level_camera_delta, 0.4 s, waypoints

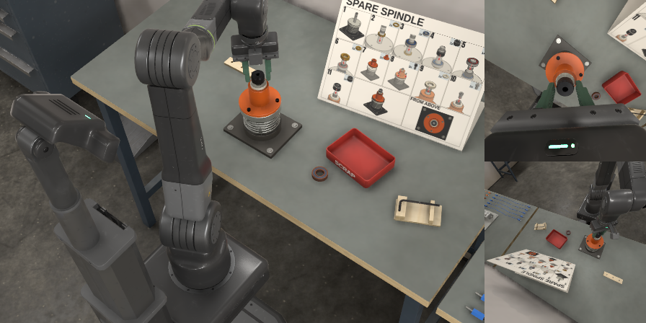R -59 1141 1178, 0 100 0, 100 0 3, 41. Base. Camera 1349, -7 78 62, 100 9 0

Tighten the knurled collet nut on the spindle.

R500503499500430500500 B500500500
